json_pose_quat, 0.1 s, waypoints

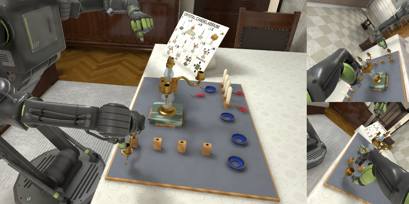R 541 -284 133, -2 18 -98, -12 98 18, 42, tips 15 18 124, 24 75 126, 7 75 125, -10 40 66, -22 39 59. L 462 144 292, 38 -48 -79, -46 65 -61, 0, tips 21 -44 80, 17 -46 124, 6 -43 74, -10 -40 66, -22 -39 60. Base. Camera 750 -789 616, -21 81 -54, 97 26 1
{"right": {"position": [0.541, -0.284, 0.133], "rotation": [0.006, 0.059, -0.994, -0.089], "gripper": 0.042, "thumb": [0.015, 0.018, 0.124], "index": [0.024, 0.075, 0.126], "middle": [0.007, 0.075, 0.125], "ring": [-0.010, 0.040, 0.066], "little": [-0.022, 0.039, 0.059]}, "left": {"position": [0.462, 0.144, 0.292], "rotation": [0.112, -0.291, 0.900, -0.305], "gripper": 0.000, "thumb": [0.021, -0.044, 0.080], "index": [0.017, -0.046, 0.124], "middle": [0.006, -0.043, 0.074], "ring": [-0.010, -0.040, 0.066], "little": [-0.022, -0.039, 0.060]}, "base": [0.000, 0.000, 0.000]}

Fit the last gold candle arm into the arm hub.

{"right": {"position": [0.539, -0.281, 0.122], "rotation": [0.005, 0.055, -0.995, -0.088], "gripper": 0.041, "thumb": [0.015, 0.019, 0.124], "ring": [-0.010, 0.040, 0.065], "little": [-0.021, 0.039, 0.059]}, "left": {"rotation": [0.115, -0.294, 0.899, -0.304], "thumb": [0.022, -0.045, 0.081], "index": [0.017, -0.047, 0.125], "ring": [-0.010, -0.039, 0.067]}, "base": [0.000, -0.001, 0.001]}
